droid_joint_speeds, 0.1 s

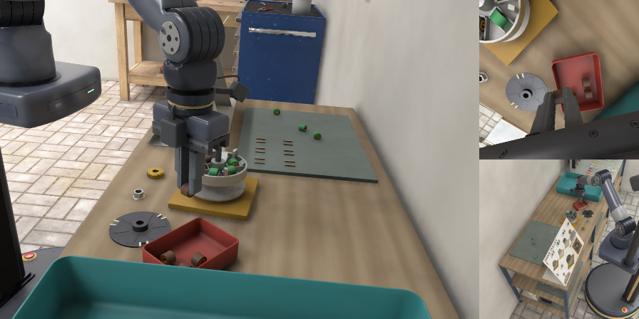R joints 26 60 59 0 61 -96, 579 -256 118, 0 1 -100, 94 -35 0, 14. Torso joints 587. Base. Camera 796 -797 445, -22 87 -44, 96 28 7

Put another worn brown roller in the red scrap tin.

[0.17, 0.47, -0.32, 0.01, -0.16, 0.13, 1.00, 0.000, 0.000, 0.000, 0.00]
